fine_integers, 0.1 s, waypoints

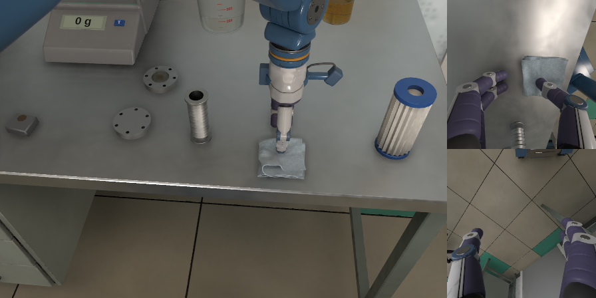R 659 -225 92, 0 0 -100, 0 100 0, 126, tips 0 -75 146, 12 74 147, -12 74 147. L 620 296 24, -8 -8 -99, -70 -71 11, 46, tips 0 32 145, 12 -31 147, -12 -31 146. Camera 252 -32 565, 38 52 -77, 78 -63 -4
65890,-22482,9178,0,-31375,0,12610,0,-7487,14559,1152,7361,14675,-1151,7361,14675,62041,29650,2372,28137,-11584,-624,4596,0,3227,14544,1152,-3080,14657,-1152,-3078,14648

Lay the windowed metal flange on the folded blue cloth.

65967,-22475,9148,0,-31395,-1,12610,0,-7487,14560,1152,7360,14675,-1152,7360,14675,61461,28999,6998,28845,-11937,-79,4605,0,3238,14540,1152,-3109,14659,-1151,-3089,14642
